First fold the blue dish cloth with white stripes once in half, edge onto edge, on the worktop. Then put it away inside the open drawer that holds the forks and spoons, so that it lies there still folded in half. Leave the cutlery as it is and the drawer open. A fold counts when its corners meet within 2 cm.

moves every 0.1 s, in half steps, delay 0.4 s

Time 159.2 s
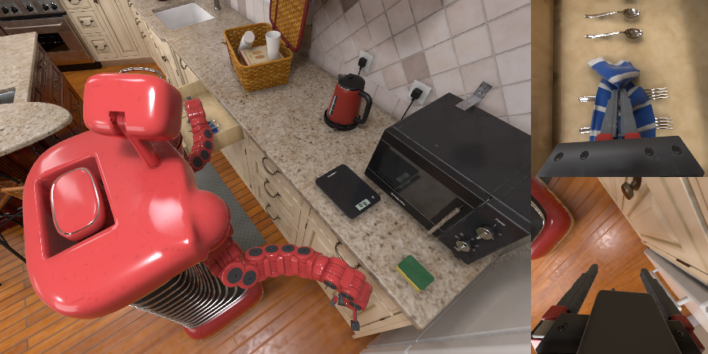C554 R570777292500600500598500479080e528714318 L389756549482587546583488554003e416714474

L497498510490502499500
L495502509490500499500
L495502511490500497500
L495504511490500497500
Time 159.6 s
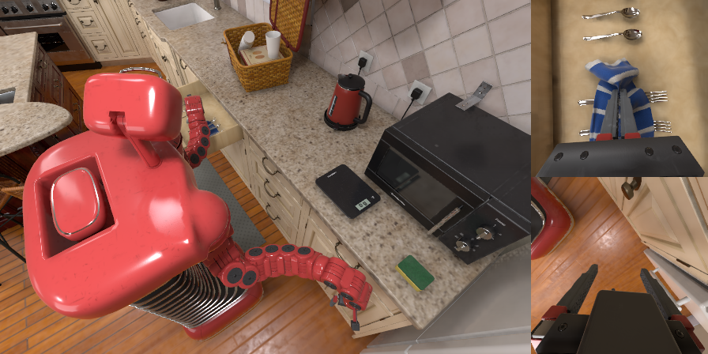C554 R570777292500600500598500479080e528714318 L389756551482589542583491554003e412711478

L495508509490502497500
L495506511490502497500
L497508508488502497500
L495508509488500497500
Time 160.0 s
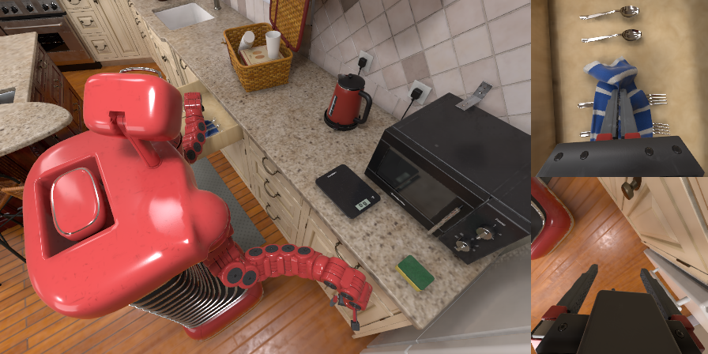C554 R570777292500600500598500479080e528714318 L389755553483591536584494554003e407707482

L495508509487500495500
L497508508487500495500
L495506507489500495500
hold
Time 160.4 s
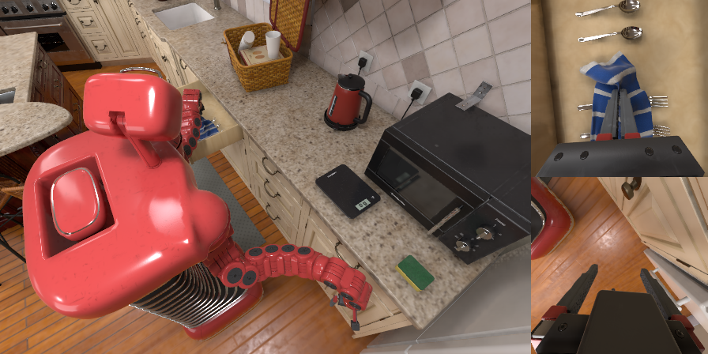C554 R570777292500600500598500479080e528714318 L389757555484594530584497554003e401702486

hold
hold
L498500500
hold
